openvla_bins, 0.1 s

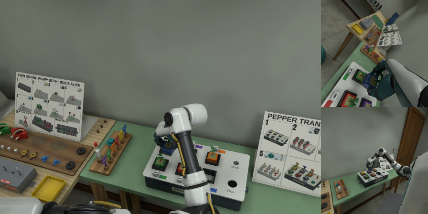R 28 144 1056, 13 66 74, -91 -22 35, 33, tips 15 21 124, 24 70 125, 6 70 125, -10 43 56, -22 42 51. Base. Camera 997, -6 -78 -63

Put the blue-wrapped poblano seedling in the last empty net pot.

144 132 124 128 126 127 50 128 128 128 128 128 128 128 128 128 128 128 128 128 128 128 128 128 128
